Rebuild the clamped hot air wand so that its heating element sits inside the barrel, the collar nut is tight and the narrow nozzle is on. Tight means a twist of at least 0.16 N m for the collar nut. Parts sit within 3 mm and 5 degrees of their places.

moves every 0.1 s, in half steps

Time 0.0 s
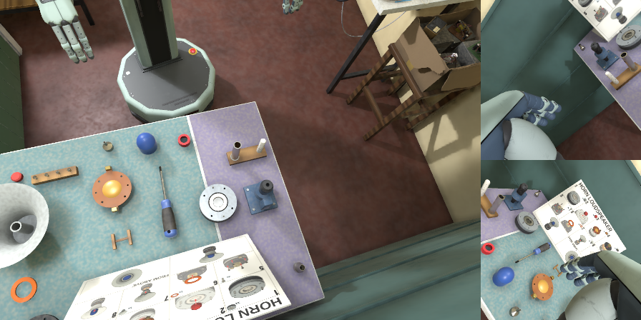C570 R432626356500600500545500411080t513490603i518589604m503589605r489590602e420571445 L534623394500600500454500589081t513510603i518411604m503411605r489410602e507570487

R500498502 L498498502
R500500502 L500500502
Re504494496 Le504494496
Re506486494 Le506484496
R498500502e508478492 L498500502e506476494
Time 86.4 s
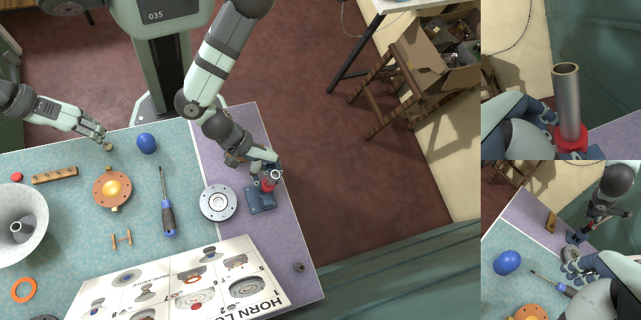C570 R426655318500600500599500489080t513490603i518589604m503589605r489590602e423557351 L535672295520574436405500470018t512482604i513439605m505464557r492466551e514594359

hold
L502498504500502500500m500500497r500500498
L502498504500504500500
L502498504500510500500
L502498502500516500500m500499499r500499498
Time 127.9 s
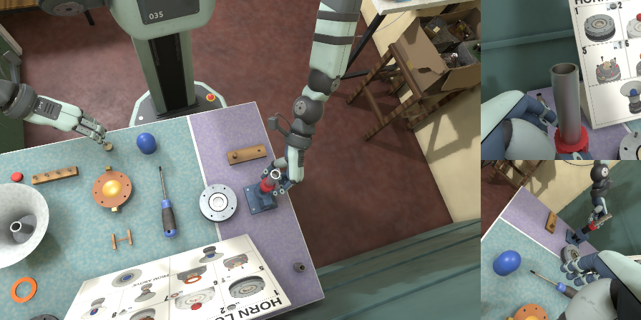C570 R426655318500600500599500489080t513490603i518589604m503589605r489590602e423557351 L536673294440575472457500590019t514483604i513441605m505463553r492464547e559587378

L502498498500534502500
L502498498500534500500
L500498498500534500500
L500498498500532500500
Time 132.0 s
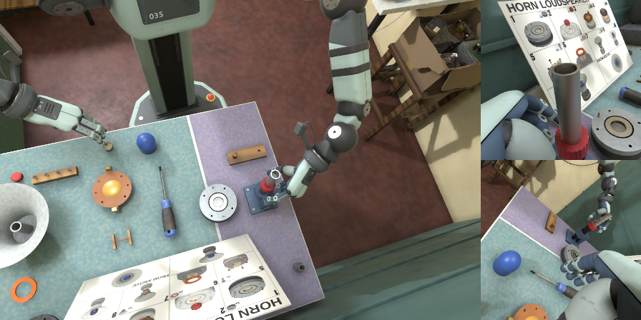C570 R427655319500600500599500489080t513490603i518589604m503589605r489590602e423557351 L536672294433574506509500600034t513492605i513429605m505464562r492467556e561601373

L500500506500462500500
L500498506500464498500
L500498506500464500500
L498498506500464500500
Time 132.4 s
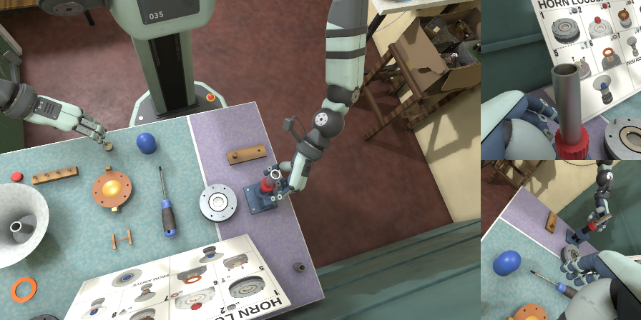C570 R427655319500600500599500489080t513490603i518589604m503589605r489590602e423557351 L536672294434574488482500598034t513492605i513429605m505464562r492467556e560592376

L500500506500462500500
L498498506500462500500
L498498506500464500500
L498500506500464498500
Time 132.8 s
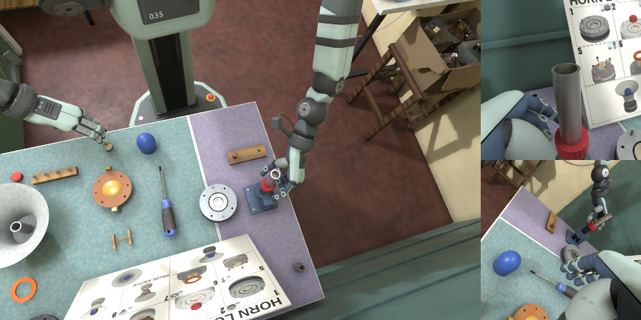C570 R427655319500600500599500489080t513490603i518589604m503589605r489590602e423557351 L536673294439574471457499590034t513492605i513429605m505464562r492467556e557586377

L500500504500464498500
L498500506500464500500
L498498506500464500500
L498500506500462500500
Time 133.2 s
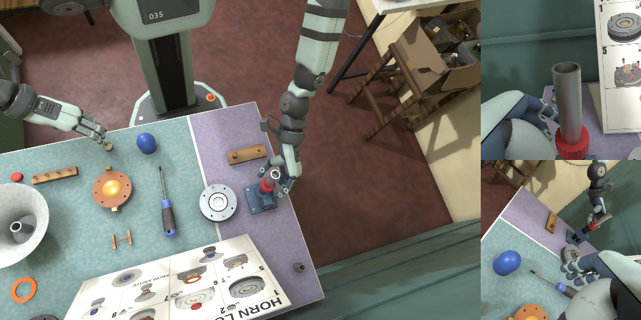C570 R427655318500600500599500489080t513490603i518589604m503589605r489590602e423557351 L536673295449574456435499576034t513492605i513429605m505464562r492467556e552582376

L496498506500462500500
L496498506500464500500
L496498504500464498500
L498500504500462498500
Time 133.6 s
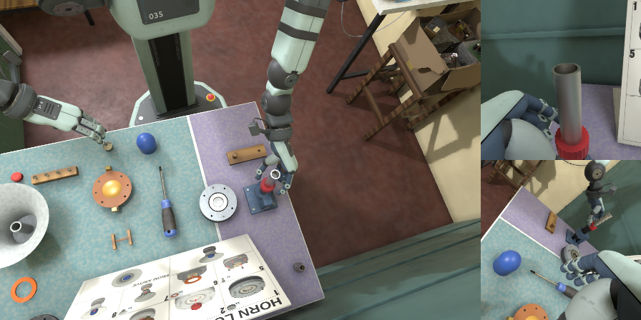C570 R426655318500600500599500489080t513490603i518589604m503589605r489590602e423557351 L536673295462574445417500556034t513492605i513429605m505464562r492467556e543580373

L498500504500462500500
L498500504500462500500
L498500504500462500500
L498500504500462500500
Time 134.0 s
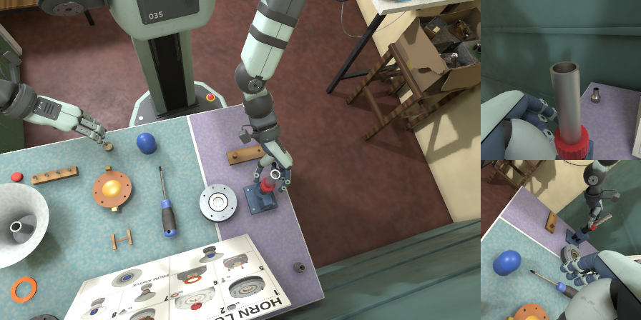C570 R426655318500600500599500489080t513490603i518589604m503589605r489590602e423557351 L536673295478574437405500532034t513492605i513429605m505464562r492467556e533581368

L498498504500462500500
L496498504500462500500
L496498504500462498500
L496500504500464498500
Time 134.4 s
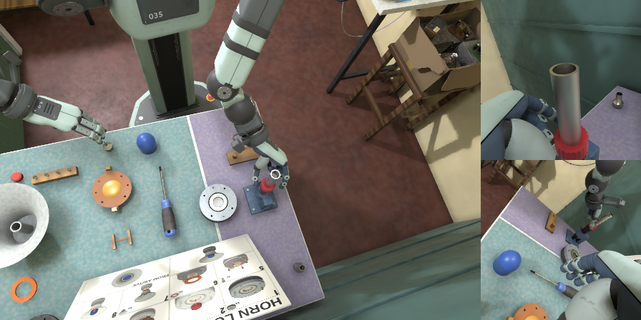C570 R426655318500600500599500489080t513490603i518589604m503589605r489590602e423557351 L536673295496575433400500505034t513492605i513429605m505464562r492467556e523585363

L498500502498464500500e475536479
L498498502498464500500
L500500504500466500500
L498498502500472500500
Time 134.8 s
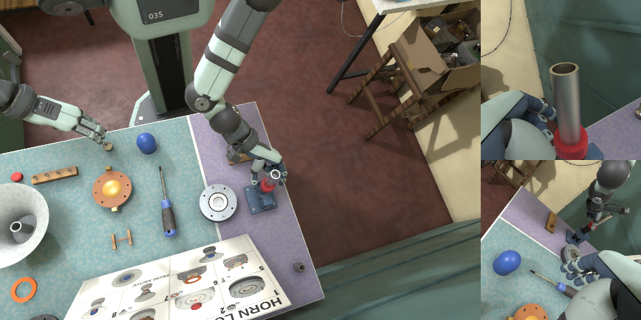C570 R426655318500600500599500489080t513490603i518589604m503589605r489590602e423557351 L536673295513574434402500480034t513492605i513429605m505464562r492467556e517591360

L498498502500480500500
L500498502500488500500
hold
L502498502
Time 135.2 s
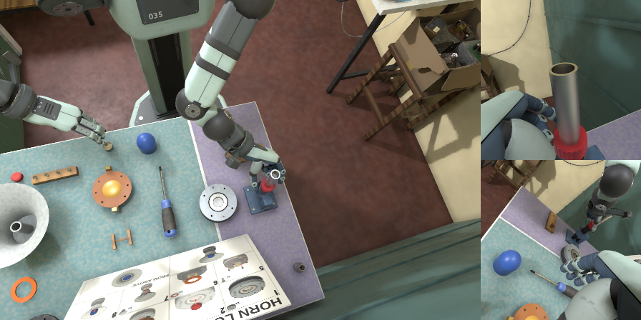C570 R426655318500600500599500489080t513490603i518589604m503589605r489590602e423557351 L535673295520574436405500470034t513492605i513429605m505464562r492467556e514594359

Li500501500
Lt500496500i500504500
Lt500495500i500505500
Li500505500
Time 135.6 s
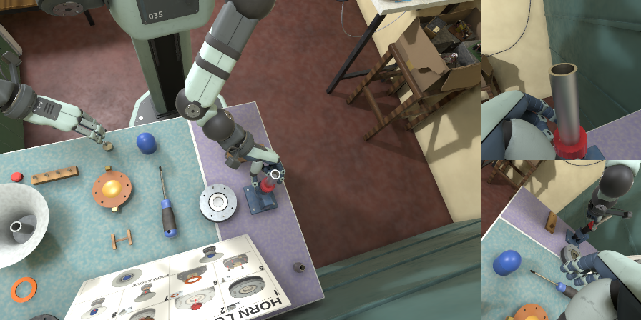C570 R426655318500600500599500489080t513490603i518589604m503589605r489590602e423557351 L535673295520574436405500470029t513489605i513433605m505464562r492467556e514594359

Lt500496500i500505500
Lt500496500i500505500
Lt500496500i500505500
Lt500496500i500505500
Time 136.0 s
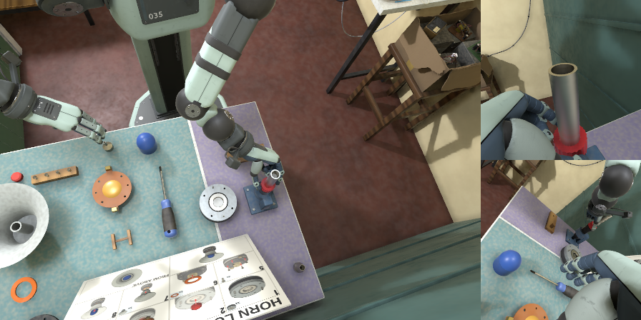C570 R426655318500600500599500489080t513490603i518589604m503589605r489590602e423557351 L535673295520574436404500470022t513486605i513438605m505464562r492467556e514594359

Lt500499500i500505500
Lt500501500i500502500
Lt500494499i500505499r500500499
Lt501487497i501511497m500500498r500500498
Lt501481496i502516496m500500497r500500497
hold
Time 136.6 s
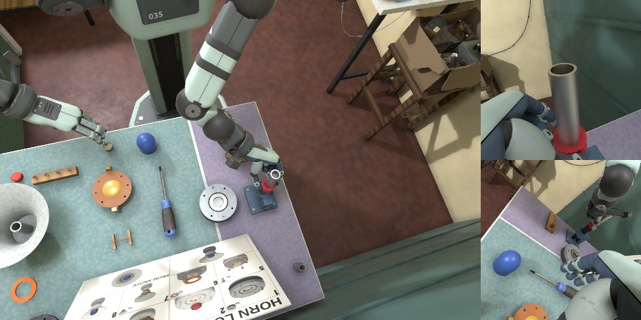C570 R426655318500600500599500489080t513490603i518589604m503589605r489590602e423557351 L535673295520574436404500470019t513484604i513441605m506463560r492467554e514594359

Lt501482496i502517495m500500497r500500498
Lm500500497r500500498
Lr500500498
hold
Lm500500497r500500498
L502498506500502500500
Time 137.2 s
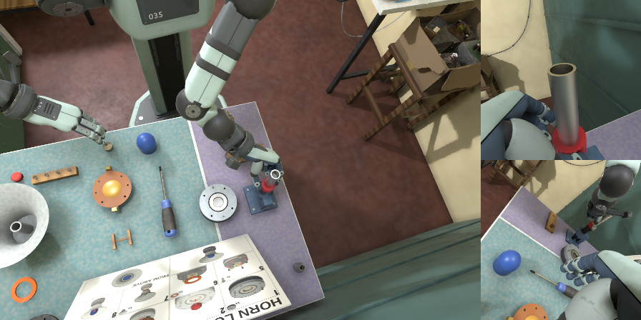C570 R426655318500600500599500489080t513490603i518589604m503589605r489590602e423557351 L535673295520574436404500471019t513483604i512441605m506463555r492466550e514594359

L502498506500506500500
L502498506500510500500m500499498r500499498
L502498506500514500500
L502498506500518500500
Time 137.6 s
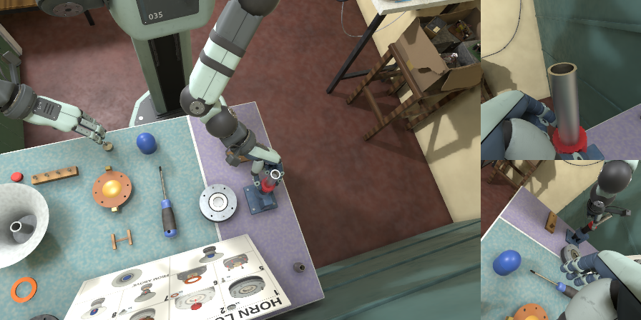C570 R426655318500600500599500489080t513490603i518589604m503589605r489590602e423557351 L535673295515574435402500478020t514484604i512441605m506462553r492466548e516592359

L502496506500524500500
L502496506500526500500t499482496i503516496r500499499
L504496506500528502500
L504496504498528502500
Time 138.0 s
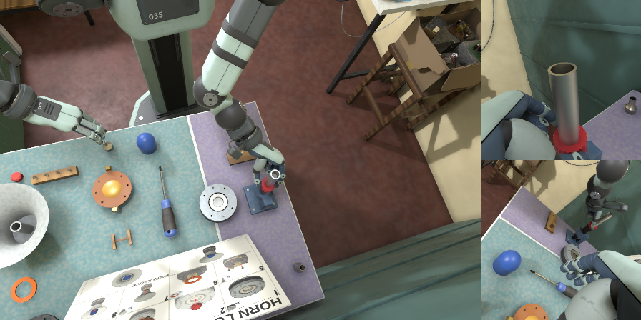C570 R426655318500600500599500489080t513490603i518589604m503589605r489590602e423557351 L535673295502575433400500496020t514484605i513441605m506462553r492465547e521588362

L504496504498528500500
L504496502500528500500
L506496502500528500500
L506496502500528500500
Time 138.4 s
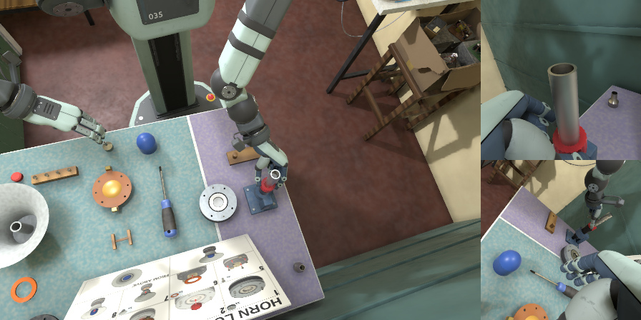C570 R426655318500600500599500489080t513490603i518589604m503589605r489590602e423557351 L535673295489574434401500516019t513483605i513441605m506462553r492465547e528584364

L506498502500530500500
L506498504498530500500
L506498504498528500500
L506498502500528500500
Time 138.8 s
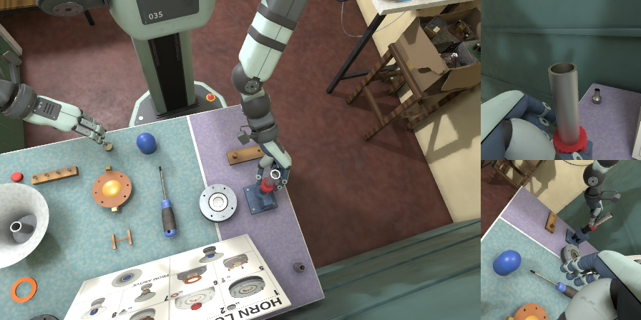C570 R426655318500600500599500489080t513490603i518589604m503589605r489590602e423557351 L536673295476574437406500535019t513483605i514441605m506462553r492465547e535582368

L506498502500524500500
L504498504500516500500
L504498504500510500500
L504498504500510500500
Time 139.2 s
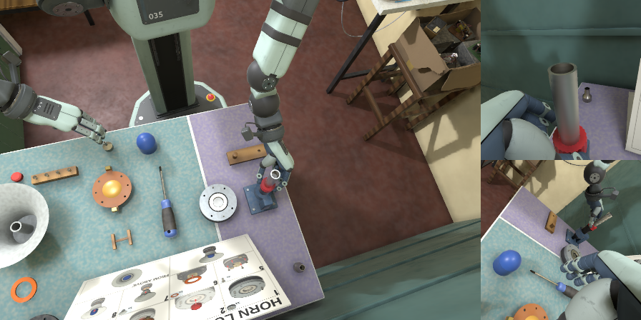C570 R426655318500600500599500489080t513490603i518589604m503589605r489590602e423557351 L536673295470574440411500545019t513483605i514441605m506462553r492465547e540581371

L504498504500510500500
L504498504500510500500
L504500504500514500500
L504500502500522500500
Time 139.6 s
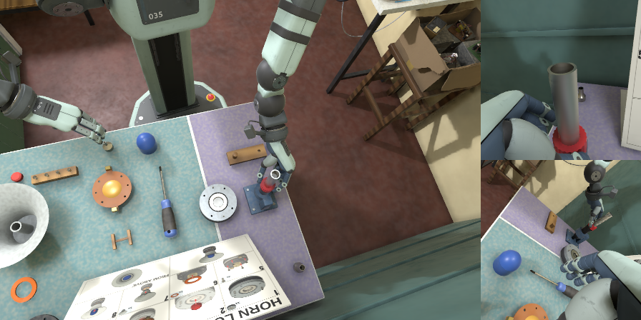C570 R426655318500600500599500489080t513490603i518589604m503589605r489590602e423557351 L536673295464574443415500553019t513483605i514441605m506462553r492465547e544581372

L506500502500526500500
L504500502500528500500
L504498502498524500500
L504498502498516500500
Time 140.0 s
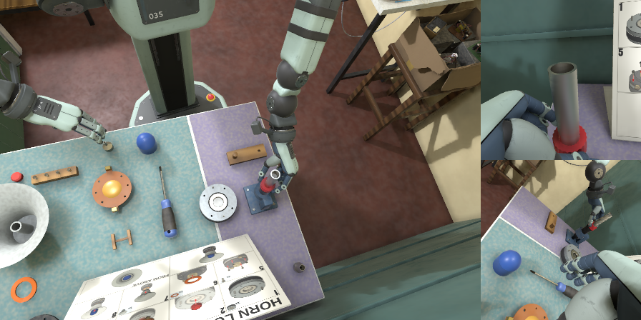C570 R426655318500600500599500489080t513490603i518589604m503589605r489590602e423557351 L536673294455574450426500567019t514483605i514441605m506462553r492465547e550581375

L504498502500512500500
L502498504500510500500
L502498504500510500500
L502498504500510500500
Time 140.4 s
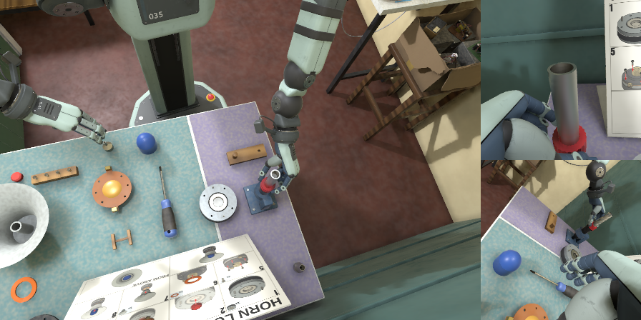C570 R426655318500600500599500489080t513490603i518589604m503589605r489590602e423557351 L536673294452574454431500572019t513483605i514441605m506462553r492465547e552582376

L504498502500514500500
L504498502500522500500
L504498500498526500500
L504498500498528500500
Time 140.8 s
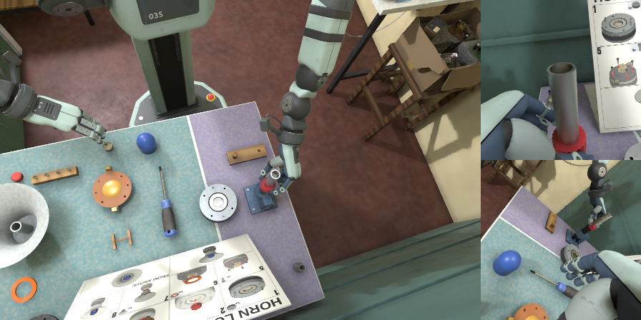C570 R426655318500600500599500489080t513490603i518589604m503589605r489590602e423557351 L535673294445574461442500582019t513483605i514441605m506462553r492465547e555584378

L504498500500528500500
L502498500500528500500
L502498502500528500500
L502498500500528500500
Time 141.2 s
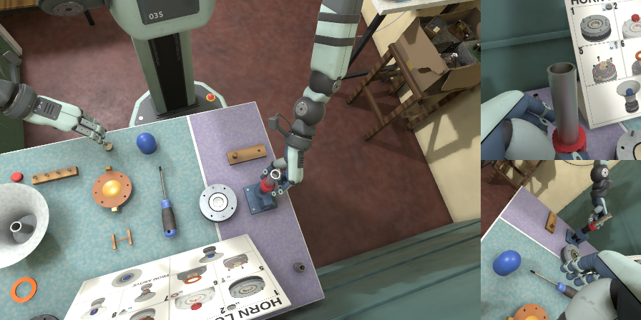C570 R426655318500600500599500489080t513490603i518589604m503589605r489590602e423557351 L535673294439574473459500591019t513483604i514441605m506462553r492465547e559587378

L502498500500528500500
L502498500498528500500
L502498500498528500500
L502498500500528500500
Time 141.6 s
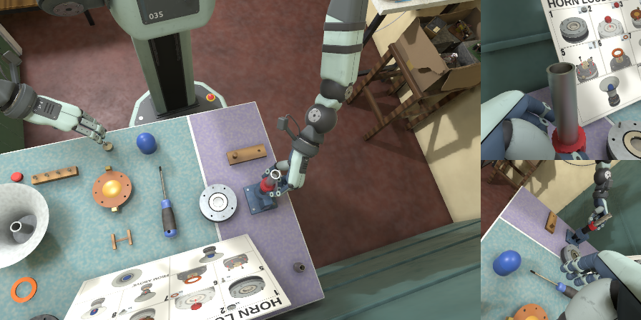C570 R426655318500600500599500489080t513490603i518589604m503589605r489590602e423557351 L535673294435574486479500598019t513483604i514441605m506462553r492465547e561591377

L502498500500528500500
L502498498500528500500
L502498498500528500500
L502498498500528500500
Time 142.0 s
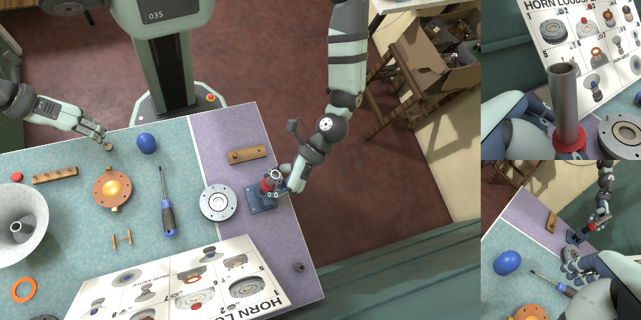C570 R426655319500600500599500489080t513490603i518589604m503589605r489590602e423557351 L535673294433574499499500600019t513483604i514441605m506462553r492465547e562596375

L500498498500526500500
L500498498498526500500
L502498498498528500500
L502498498500528500500
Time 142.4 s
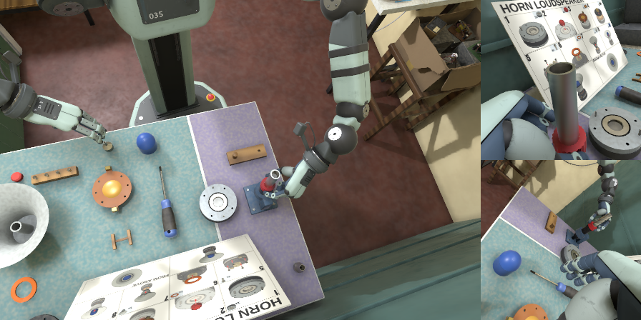C570 R426655319500600500599500489080t513490603i518589604m503589605r489590602e423557351 L535673294434574512519500598019t513483605i514441605m506462553r492465547e562604372

L500498498500526500500
L500498498500526502500
L500498498500526502500
L500498498500522500500
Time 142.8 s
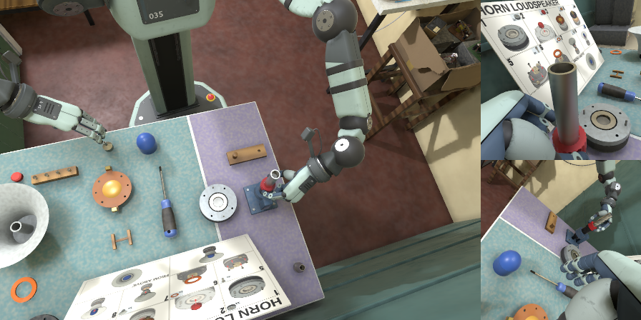C570 R426655319500600500599500489080t513490603i518589604m503589605r489590602e423557351 L535673294437574525537500593019t514483605i514441605m506462553r492465547e562615369

L500498498498518500500
L502498500498514500500
L502498500500510500500
L502500500500506500500
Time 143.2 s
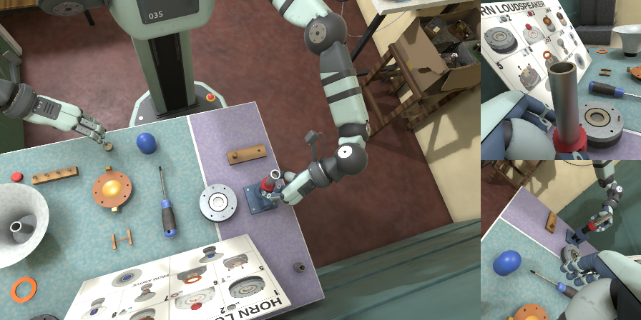C570 R426655319500600500599500489080t513490603i518589604m503589605r489590602e423557351 L535673294441574530546500589019t514483605i514441605m506462553r492465547e560623368

hold
L502498502
L502498502500500500500
hold
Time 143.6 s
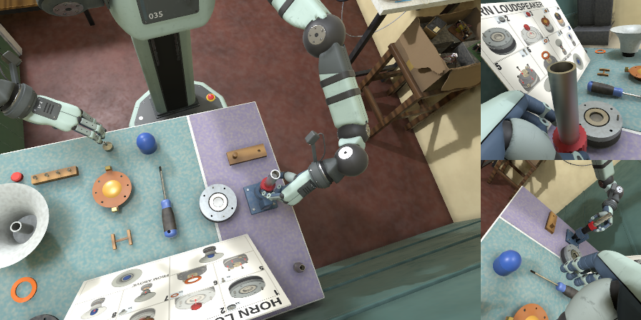C570 R426655318500600500599500489080t513490603i518589604m503589605r489590602e423557351 L535673294441574531546500589019t514483605i514441605m506462553r492465547e559624367

hold
L500498504500500500500
hold
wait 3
Lt500491498i501509498
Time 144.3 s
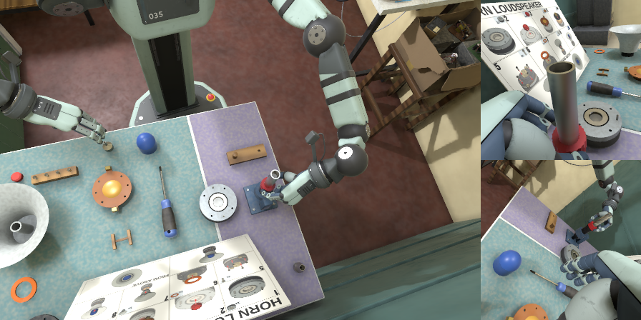C570 R426655318500600500599500489080t513490603i518589604m503589605r489590602e423557351 L535673294441574531547500588020t514483605i514440606m506462553r492465547e559624367

Lt501500500i500501500
Lt500501500i500499500
hold
Lt499501500i500499500
Lt499501500
Lt499505500i500495500
Lt499508500i500491500m500501504r500501504
Li499490500m500500505r500502505
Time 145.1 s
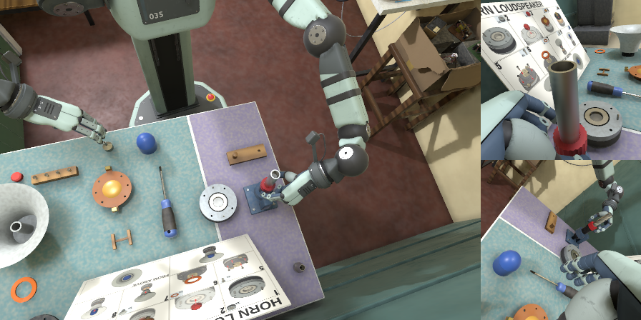C570 R427655318500600500599500489080t513490603i518589604m503589605r489590602e423557351 L536673294441574531546500589028t514488605i514435606m506463553r492465548e560624367

Lt499504500i499494500m500500506r500501507
Li499498500m500500505
Lm500500504r500500503
L500498504500498500500m500501503r500500502
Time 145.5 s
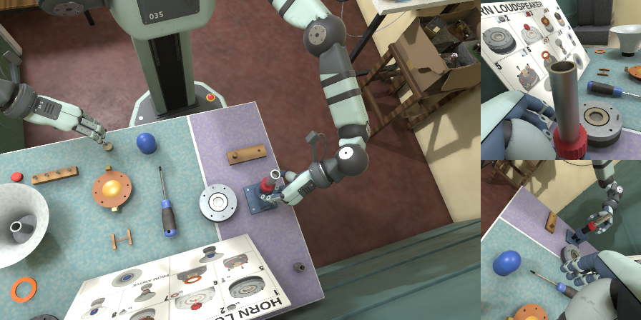C570 R427655318500600500599500489080t513490603i518589604m503589605r489590602e423557351 L536673294441574531546500589034t513492605i513429606m506463560r492466554e560624367

L500498502500494500500
L500496502500490500500
L500498504500484500500
L500498506500476500500
